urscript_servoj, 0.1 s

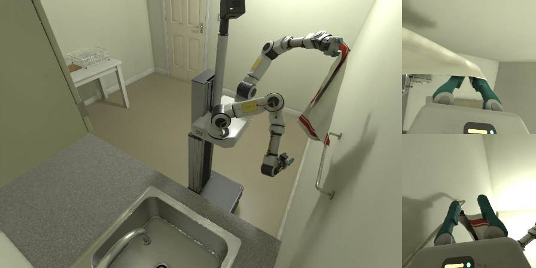R joints -25 58 -44 119 -69 -107 24, 443 -97 1039, 30 92 -24, -95 31 3, 32. L joints 78 38 121 87 22 28 -142, 469 16 1577, 53 -84 7, -4 6 100, 2. Torso joints 755. Camera 415 -995 1837, -38 66 -65, 85 52 3
servoj([-0.4388, 1.0063, -0.7637, 2.0757, -1.2122, -1.8621, 0.4177]) # right
rq_move(142) # right
servoj([1.3695, 0.6697, 2.1040, 1.5215, 0.3855, 0.4889, -2.4760]) # left
rq_move(250) # left
set_torso([0.755])

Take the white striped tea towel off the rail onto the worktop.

servoj([-0.3271, 1.0587, -0.6008, 1.9568, -1.2232, -1.9224, 0.3774]) # right
servoj([1.3685, 0.6702, 2.1035, 1.5211, 0.3855, 0.4891, -2.4769]) # left
rq_move(255) # left
